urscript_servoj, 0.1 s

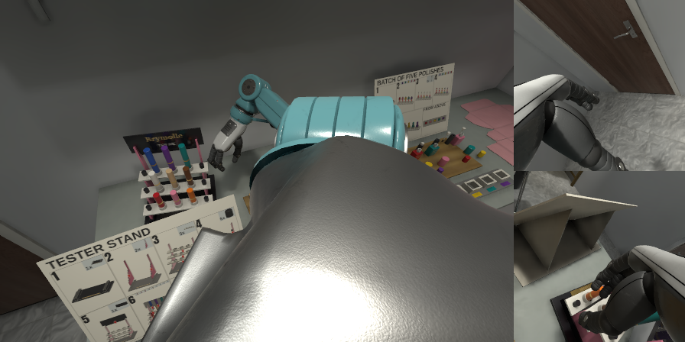R joints -11 39 40 90 79 -98 -83, 284 -499 225, 6 2 -100, 51 86 5, 33, tips 15 23 124, 21 71 125, 4 70 125. L joints 75 43 -35 119 61 -115 51, 442 235 552, 0 0 -100, -100 0 0, 96, tips 15 12 123, 21 -106 124, 4 -106 125. Torso joints 496. Base. Head -71 50. Camera 46 -73 749, 21 -61 -76, -95 -32 0
servoj([-0.1859, 0.6805, 0.6896, 1.5653, 1.3788, -1.7150, -1.4547]) # right
rq_move(168) # right
set_thumb([0.015, 0.023, 0.124]) # right
set_index([0.021, 0.071, 0.125]) # right
set_middle([0.004, 0.070, 0.125]) # right
servoj([1.3030, 0.7549, -0.6188, 2.0788, 1.0697, -2.0104, 0.8911]) # left
rq_move(0) # left
set_thumb([0.015, 0.012, 0.123]) # left
set_index([0.021, -0.106, 0.124]) # left
set_middle([0.004, -0.106, 0.125]) # left
set_torso([0.496])
set_base([0.000, 0.000, 0.0000])
set_head([-1.2398, 0.8645])

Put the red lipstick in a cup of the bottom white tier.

servoj([-0.2184, 0.6795, 0.7096, 1.5304, 1.3853, -1.7097, -1.5067]) # right
rq_move(167) # right
set_thumb([0.016, 0.023, 0.125]) # right
servoj([1.3042, 0.7543, -0.6196, 2.0779, 1.0691, -2.0111, 0.8905]) # left
